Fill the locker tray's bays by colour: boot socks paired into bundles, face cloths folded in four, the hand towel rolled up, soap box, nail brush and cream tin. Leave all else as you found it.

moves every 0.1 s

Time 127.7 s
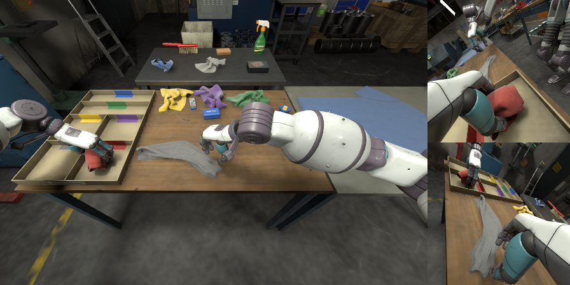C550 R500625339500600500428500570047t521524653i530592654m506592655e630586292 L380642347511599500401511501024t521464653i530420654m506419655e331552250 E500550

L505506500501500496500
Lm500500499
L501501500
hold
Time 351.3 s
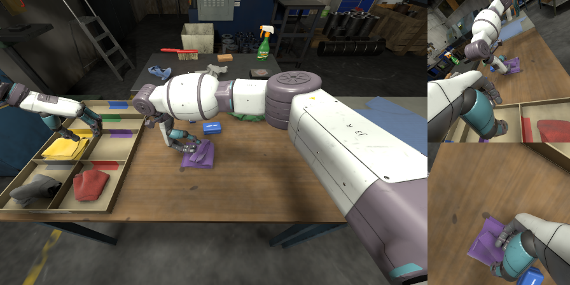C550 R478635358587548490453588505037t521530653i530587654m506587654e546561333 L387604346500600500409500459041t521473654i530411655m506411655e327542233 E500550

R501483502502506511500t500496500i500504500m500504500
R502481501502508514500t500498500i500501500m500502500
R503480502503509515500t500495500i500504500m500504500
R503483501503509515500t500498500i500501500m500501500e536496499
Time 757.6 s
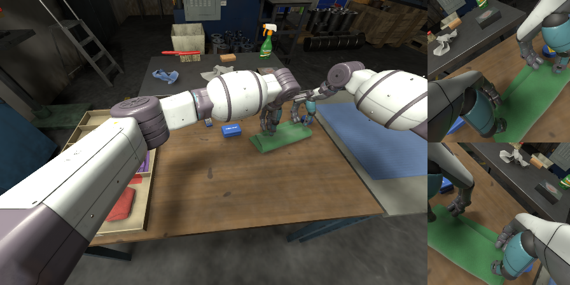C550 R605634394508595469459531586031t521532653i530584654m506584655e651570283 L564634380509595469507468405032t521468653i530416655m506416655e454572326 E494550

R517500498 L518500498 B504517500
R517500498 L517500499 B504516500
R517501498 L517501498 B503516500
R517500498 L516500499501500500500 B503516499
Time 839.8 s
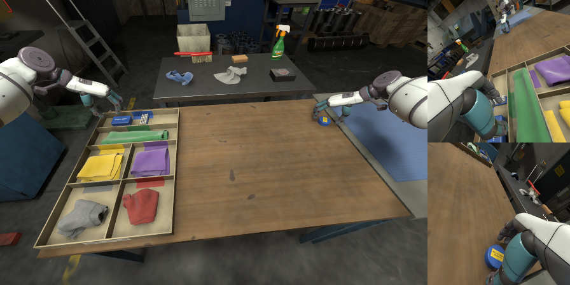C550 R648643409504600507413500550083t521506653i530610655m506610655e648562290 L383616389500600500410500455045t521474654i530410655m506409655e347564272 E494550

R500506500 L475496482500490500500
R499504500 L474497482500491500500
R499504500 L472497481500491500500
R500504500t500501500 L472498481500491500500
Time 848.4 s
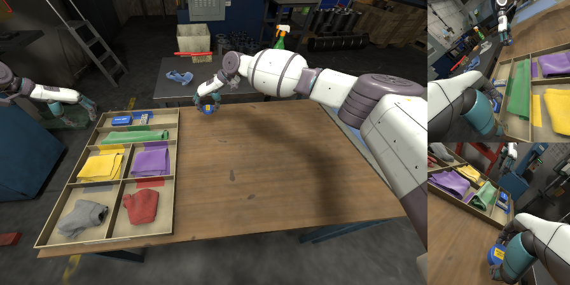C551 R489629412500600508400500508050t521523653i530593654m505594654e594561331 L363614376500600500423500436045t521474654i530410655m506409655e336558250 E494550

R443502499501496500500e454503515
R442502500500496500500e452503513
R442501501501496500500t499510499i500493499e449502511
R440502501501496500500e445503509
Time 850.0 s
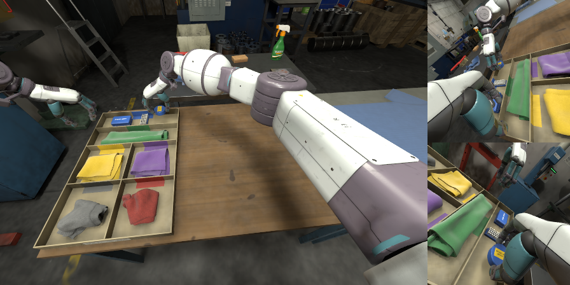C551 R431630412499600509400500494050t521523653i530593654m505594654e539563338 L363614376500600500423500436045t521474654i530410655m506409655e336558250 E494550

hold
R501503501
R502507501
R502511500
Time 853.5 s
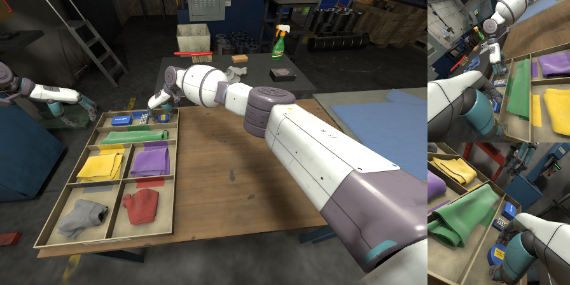C550 R432645413500600509400500494050t521523653i530593654m505594654e535571335 L363614376500600500423500436045t521474654i530410655m506409655e336558250 E494550

Rt500502500i500499500m500499500
Rt500499500i500501500m500501500
hold
Ri500501500m500501500
Rt500499500i500501500m500501500
Rt500497500i500504500m500503500
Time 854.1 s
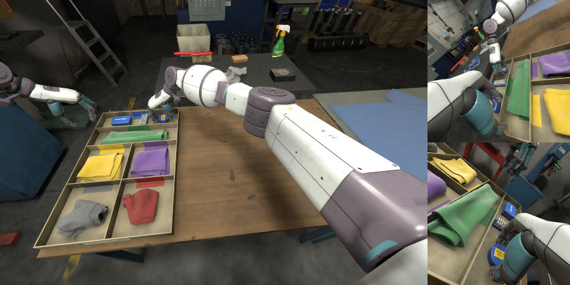C551 R432645413500600509400500494055t521520653i530595655m505596654e535571335 L363614376500600500423500436045t521474654i530410655m506409655e336558250 E494550

Rt500496500m500503500
Rt500497500
hold
Rt501499500i500502500m500501500
Rt501498500i500503500m500502500
hold
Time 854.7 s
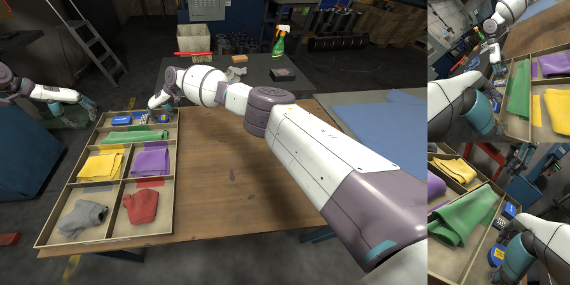C551 R432645413500600509400500494064t521516653i530600655m505600654e535571335 L363614376500600500423500436045t521474654i530410655m506409655e336558250 E494550

hold
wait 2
R500497500
R500492500t500499500m501501500
R501487501
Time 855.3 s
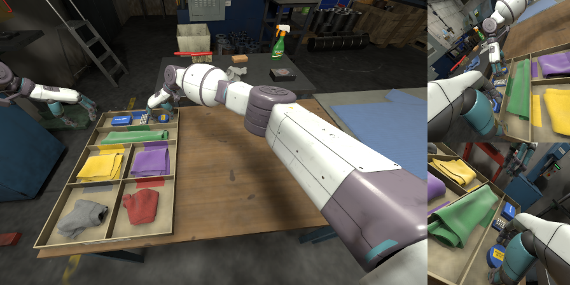C551 R432643413500600509400500494065t521515653i530601655m506601654e535570335 L363614376500600500423500436045t521474654i530410655m506409655e336558250 E494550

R500483501
R500481500
R500480499t500499500i500501500m500501500
R500482499
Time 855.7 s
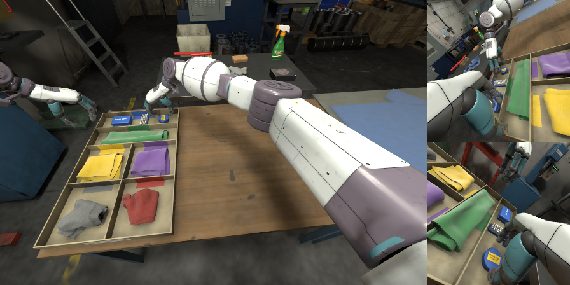C551 R432636413500600509400500494067t521514653i530601655m506602654e538567336 L363614376500600500423500436045t521474654i530410655m506409655e336558250 E494550

R500483500
R501486501
R501489500
R500494499
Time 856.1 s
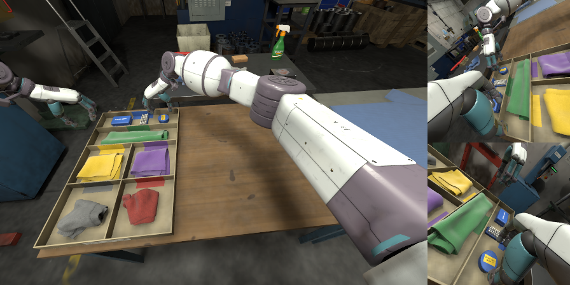C551 R432631413500600509400500494067t521514653i530602655m506602654e539565337 L363614376500600500423500436045t521474654i530410655m506409655e336558250 E494550

hold
hold
hold
hold
R500496498500504500500t500501500i500499500m500499500e507494502 L502501500500497500500m500501500
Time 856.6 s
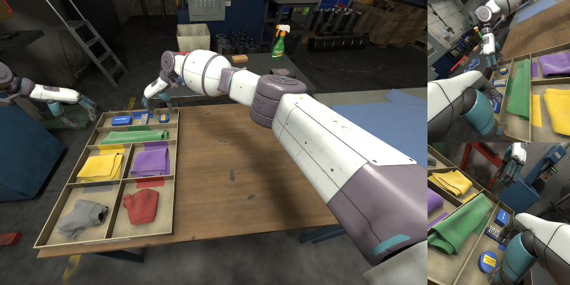C551 R432630413500600509400500495067t521514653i530602655m506602654e539564337 L363614376500600500424500436045t521474654i530410655m506409655e336558250 E494550

R499492495499508500500t500503500i500498500e515490504 L505502500500494500500t500499500i500502500m500502500
R499485491499513500500t500502500i500499500m499500500e521486505 L508503500499491500500
R498485488498517500500t500507500i500496500m500498500e522485504 L510504500499489501500t500497500i500502500m500502500
R496484489498519501500t500501500i500499500m500499500e521482504 L510503501499487501500t500496499i500502499m500502499
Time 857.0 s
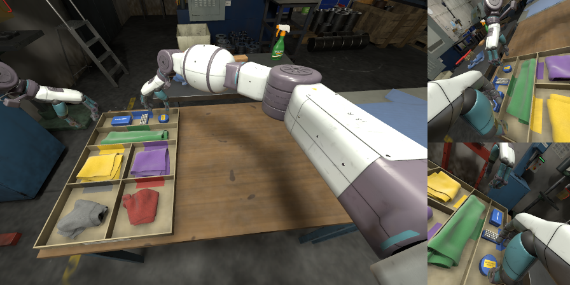C551 R431625409502600507401501515061t521519653i530599655m506601654e546559339 L366615376500600499433499426041t521472654i530412655m506411655e335558248 E494550

R496491487498519501500t500503500i500496500m500496500e517484503 L510506499499487500500t500498500i500502500m500502500
R496496487498519501500t500503500i500496500m500495500e514485502 L509507499499488500500t500499500
R496496488498519501500t500504500i500495500m500495500e510482502 L508504500499489500500m500501500
R496501486498519500500i500496500m500495500 L509505500499490500500
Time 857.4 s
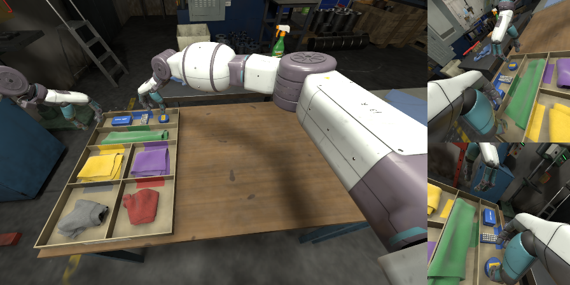C550 R430623404502600503409501540053t521522653i530594655m506595654e552552340 L370618376500600497446497416037t522471654i530413655m506413655e334557247 E494550

R495502485498519500500t500504500i500497500m500499500 L509505500500490501500t500499500m500501500
R494499484498519500500t500499500i500499500m500499500 L507505500500490501500
R494501483498519500500t500502500i500497500m500497500 L507506499499490500500i500501500
R494502482498520500500t500501500i500498500m500499500 L507506500499490500500
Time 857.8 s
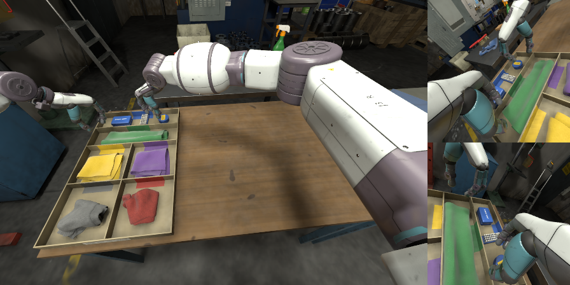C550 R428623397503600500423502563048t522523653i530591655m506592654e552548341 L373620376500600496459496409036t522470654i530414655m506414655e334557246 E494550

R494503482498520500500t500509499i500494499m500498499e494492501 L507507500499490501500m500501500
R495503481498519500500t500501500i500498500m500498500e493493500 L508508500499490501500
R495502481498519500500t500503500i500497500m500496500e492495500 L509508501499490500500
R496502481499519500500t500501501m500496501 L508509501500490500500
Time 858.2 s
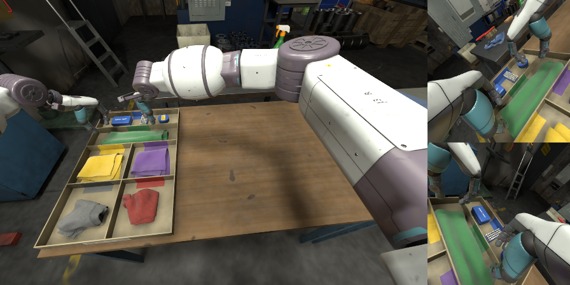C550 R425624390502600496443504582040t522527653i530587654m506589654e550545341 L376623376500600494473494404035t522470654i530414655m506415655e334558246 E494550

R496508480498519499500t500503500i500497500m500496500 L508515499499490501500t500499500i500501500
R495512481498519499500m500499500 L507517500499489501500
R494518481498519499500t500509498i500493499m500497499 L508519502499489500500
R496520484499516499500t500502500i500499500m500498500e485509498 L507519502500491500500
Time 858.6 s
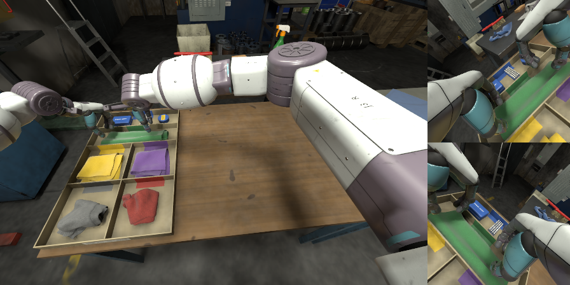C550 R424630382501600494466506594030t522533652i530582654m506586654e545548340 L380630376501600493487493401034t522470654i530415655m506415655e335560247 E494550

R498516488499511500500t500503500i500498500 L505515501500494501500
R499508494499506500500t500497501i500503501m500500501 L502508500500497501500
hold
hold
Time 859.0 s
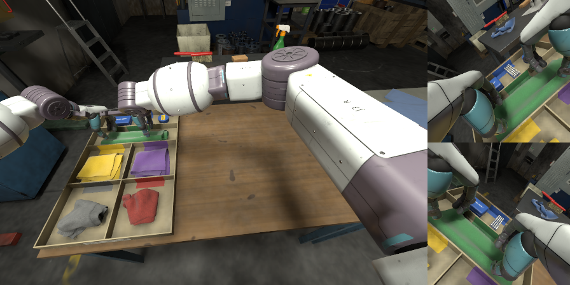C551 R423633379500600493474507596033t522532653i530584655m506585655e542550340 L380633376501600493491493401034t522469654i530415655m506415655e336562248 E494550

L500500500500500500500
hold
R500502500t500501500i500499500m500498500 L500502500t500499500m500501500
R501504501501500500500 L500505500501500500500
R502506501502500500500i500498500m500499500 L500508500t500499500i500501500m500501500
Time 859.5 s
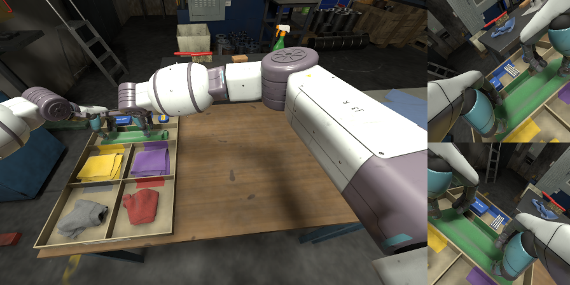C551 R423634380500600493474506596031t522532653i530584655m506584655e542551340 L380634376501600493491493401033t522469654i530415655m506415655e336562248 E494550

R502507502t500504499i500496499m500498499 L499508500502499500500
R501508502502500499500t500501500i500498500m500498500 L499507500t499499500i500501500m500501500
R500508501t500501500i500499500m500499500 L499507499502500500500
R499506500t500505499i500496499m500498499 L500506499
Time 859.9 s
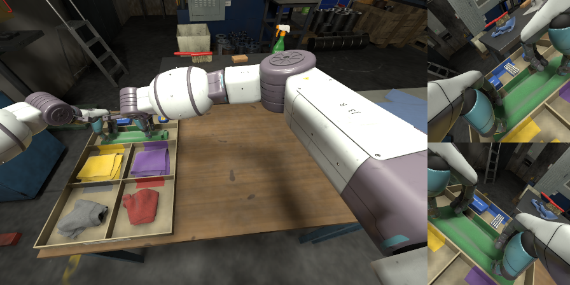C551 R424637380501600496474505596027t522534653i530581655m506582655e542552340 L380637376501600496492496400031t521468654i530416655m506416655e336563247 E494550

Rt500499500i500499500m500499500
R500501500t500499500i500501500
Rt500498501
hold
hold
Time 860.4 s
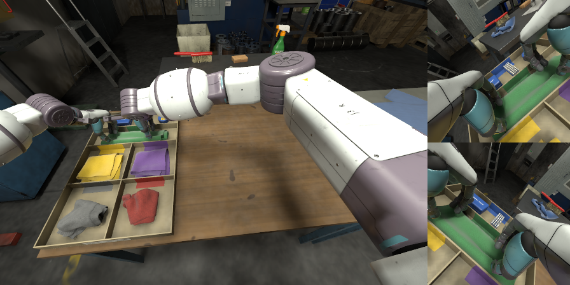C551 R424638380501600496474505596027t522534653i530581654m506581655e542553340 L380638376501600496492496400031t521468654i530416655m506416655e336563247 E494550

R500501500501500501500 L500502500
R500503500 L501504500501500501500
R501505500502499500500 L501505500
R501505500 L501505500501500500500
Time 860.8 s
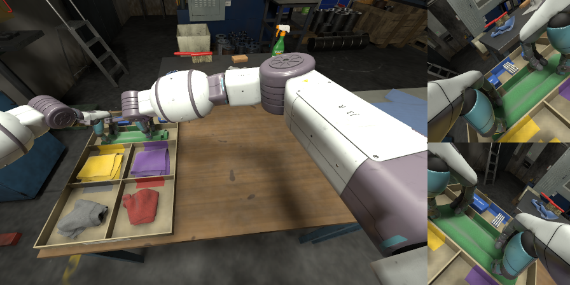C551 R424639380501600498473502596027t522534653i530581654m506581655e542553340 L380639376500600497492497400031t521468654i530416655m506416655e336564247 E494550

R500504499501500500500 L501505499501500500500
R500504499501501501500t500501500 L501505499502500500500
R500504499e500499500 L500504500
R501504499501500500500 L499504500
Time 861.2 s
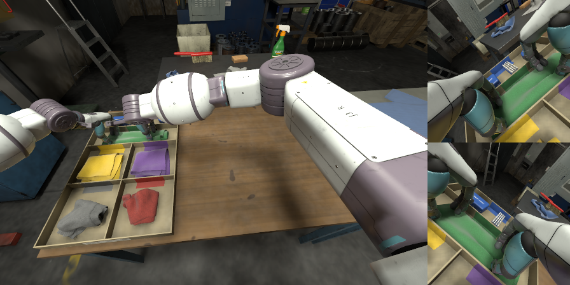C550 R424640380500600499474501596025t522535653i530581654m506581655e542554340 L381641376500600499492499400031t521467654i530416655m506416655e336564246 E494550

R500504499501499500500 L500504500501500500500
R500505500501500500500t499500500 L500505500
R500503500501500500500 Le499497500
hold
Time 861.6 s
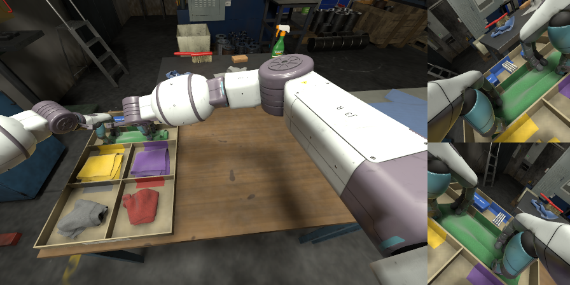C550 R424641380500600500473500596025t521536653i530581654m506581655e542554340 L381642376500600499492499400030t521467653i530416655m506417655e336564246 E494550

hold
Rt500498500 Lt500501499
Rt500498501
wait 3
R500502501499500500500t501500500i500499500m500498500 L499501501t500499500i500502499m500501499
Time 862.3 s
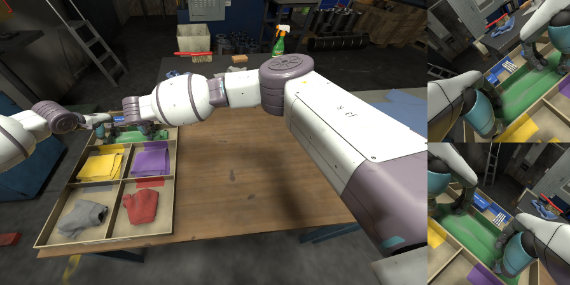C550 R424641380500600500473500596025t521536653i530581654m506581655e542554340 L381642376500600499492499400030t521467652i530417655m506417655e335564246 E494550

R500503502498500500500t501503500m500499500 L499502502499500500500t501493499i500506499m500503499
R500504502497500500500t501508498i500496499m500498499 L499502503498500500500t501485497i500511497m500506498
R500504502497501500500t501513496i500493498m500496498 L499502503497500500500t502478494i499515496m500508498
R500503502497501500500t501516495i500490497m500494498 L499501502497500500500t502480494i499513496m500508498
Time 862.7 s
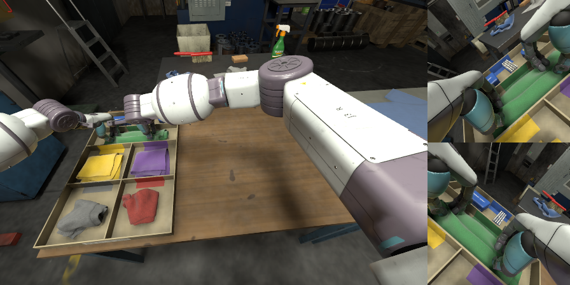C550 R424642380500600497473503596015t522543652i530577653m506579654e542555339 L380642377500600497492497400010t522455650i530427652m506422653e336564248 E494550

R500502501497500500500t501516495i500490497 L499500502t501485495i500510497m500506498
R500501501t502517494i499489497m500494498 L499500502498500500500t501487496i500510497m500505499
R500501501499500500500t502515494i499490497m500494498 L499500501498500500500t501487495i500511497m501505499
R500502501499500500500t502515494i500489496m500494498 L500501502498500500500t501485494i499512496m501506499
